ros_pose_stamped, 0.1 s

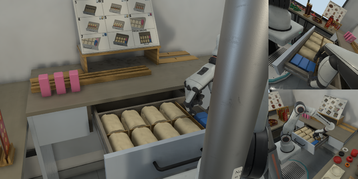R 406 -174 94, -16 -2 -99, 0 100 -2, 32, tips 22 29 160, 22 104 162, 9 62 105, -14 57 94, -31 55 84. Base. Camera -231 335 583, 85 -30 -44, -34 -94 -1
pose: {position: {x: 0.4056, y: -0.1740, z: 0.0939}, orientation: {x: 0.000, y: -0.997, z: 0.009, w: 0.080}}
gripper: {position: 0.0325}
thumb: {thumb_x: 0.0220, thumb_y: 0.0290, thumb_z: 0.1600}
index: {index_x: 0.0222, index_y: 0.1037, index_z: 0.1617}
middle: {middle_x: 0.0086, middle_y: 0.0619, middle_z: 0.1053}
ring: {ring_x: -0.0141, ring_y: 0.0571, ring_z: 0.0936}
little: {little_x: -0.0305, little_y: 0.0552, little_z: 0.0845}
base: {forward: 0.0000, left: 0.0000, turn_left: 0.000}

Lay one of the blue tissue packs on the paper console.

pose: {position: {x: 0.4070, y: -0.1736, z: 0.0903}, orientation: {x: 0.000, y: -0.997, z: 0.009, w: 0.080}}
gripper: {position: 0.0323}
thumb: {thumb_x: 0.0219, thumb_y: 0.0290, thumb_z: 0.1600}
middle: {middle_x: 0.0087, middle_y: 0.0614, middle_z: 0.1053}
ring: {ring_x: -0.0143, ring_y: 0.0573, ring_z: 0.0936}
little: {little_x: -0.0302, little_y: 0.0549, little_z: 0.0846}
base: {forward: -0.0002, left: 0.0000, turn_left: 0.000}
